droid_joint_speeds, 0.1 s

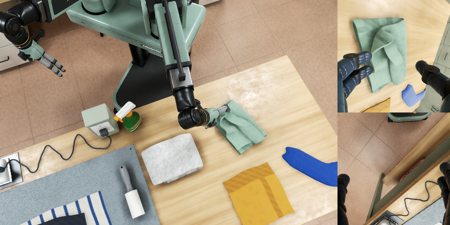R joints 0 113 3 0 -113 -90, 440 -170 1136, 0 0 -100, 0 100 0, 126, tips 0 -75 146, 12 74 147, -12 74 147. L joints 35 88 53 -38 -100 -75, 312 537 1011, -51 39 -77, -62 46 64, 63, tips 0 41 145, 12 -39 147, -12 -39 147. Torso joints 707. Camera 700 507 2008, -30 -16 -94, -41 91 -2

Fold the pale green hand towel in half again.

[0.00, 0.00, 0.000, 0.00, 0.00, 0.00, 0.00, 0.000, 0.000, 0.000, 0.000, 0.000, 0.000, 0.000, 0.000, 0.000, 0.18, 0.06, 0.051, 0.33, -0.10, 0.40, 0.16, 0.000, 0.033, 0.000, 0.000, -0.043, 0.000, 0.000, -0.043, 0.000, 0.000]
